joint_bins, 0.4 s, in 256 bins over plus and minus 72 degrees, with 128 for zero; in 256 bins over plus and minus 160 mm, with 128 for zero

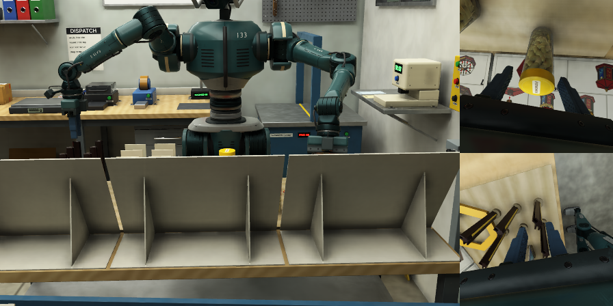R joints 111 -1 118 103 74 60 -2, 357 -503 200, 1 0 -100, -100 1 -1, 32. L joints 79 35 -97 59 -97 51 14, 664 275 130, 40 -9 -91, 21 98 0, 76. Torso joints 500. Base. Camera 2002 -12 597, -96 1 -28, 2 100 -1

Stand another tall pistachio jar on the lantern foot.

128 128 128 128 128 128 128 73 128 128 128 128 128 128 128 86 128 128 128 128
